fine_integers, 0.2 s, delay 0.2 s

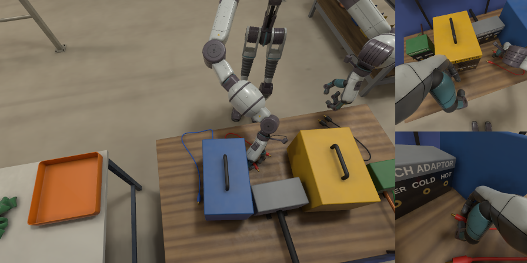R 872 -15 16, 22 21 -95, 67 -74 0, 13, tips 24 34 134, 26 82 135, 9 54 92. L 594 249 287, -28 -44 -85, -85 -30 44, 13, tips 24 -34 133, 26 -82 135, 9 -54 93. Base. Camera 1292 -195 1148, -45 -13 -88, -16 98 -6
87248,-1488,1563,-27936,-10836,-4348,1331,2366,3423,13353,2596,8179,13547,866,5409,9241,59400,24896,28720,21746,-14140,25,1306,2380,-3445,13344,2574,-8190,13490,868,-5391,9307,0,0,0

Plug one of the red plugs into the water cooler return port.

87270,-1560,931,-27918,-10864,-4402,1307,2454,3342,13289,2587,8119,13566,867,5410,9252,59389,24887,28713,21742,-14139,24,1282,2388,-3426,13306,2552,-8255,13507,868,-5395,9322,-4,11,0
